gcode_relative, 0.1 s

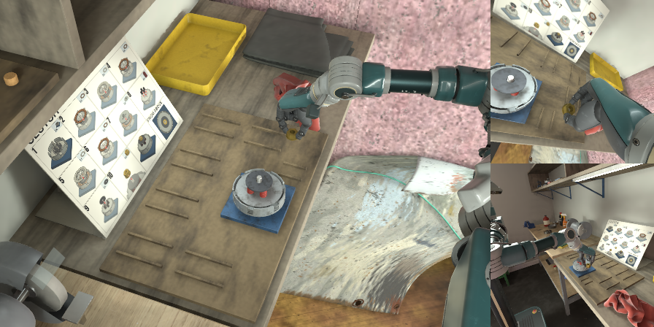R 485 -457 140, 0 0 -100, 98 -22 0, 9, tips 15 30 124, 16 64 125, 7 45 63, -10 43 56, -22 41 51. Base. Camera 246 503 1084, 24 -64 -73, -94 -35 0

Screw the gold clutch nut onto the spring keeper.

G91 G1 X5.8 Y19.5 Z-0.2 A0.0 B0.0 C4.0 S0.0
